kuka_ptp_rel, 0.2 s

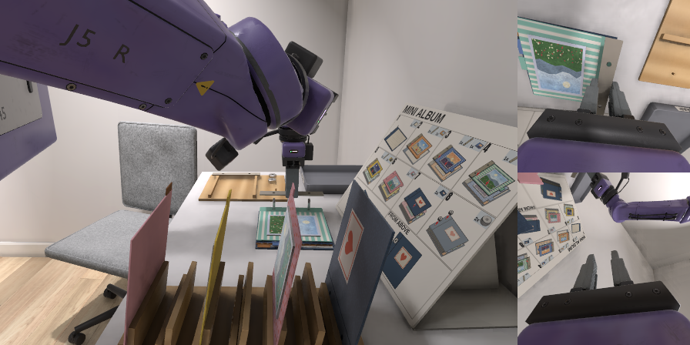R joints 148 73 21 126 -135 19 66, 518 -159 313, 58 81 -10, -68 55 48, 28. L joints 113 -5 13 63 4 -60 16, 615 138 63, 0 0 -100, 30 95 0, 23. Torso joints 755. Base. Camera 342 -581 348, 25 92 -30, 97 -26 0

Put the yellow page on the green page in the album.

R: PTP_REL {A1 8.41, A2 -1.68, A3 -9.40, A4 -1.55, A5 -9.34, A6 7.06, A7 3.38}
R: GRIP(22.3)
L: PTP_REL {A1 -0.23, A2 -0.16, A3 0.01, A4 -0.12, A5 -0.02, A6 0.13, A7 0.07}
L: GRIP(0.0)
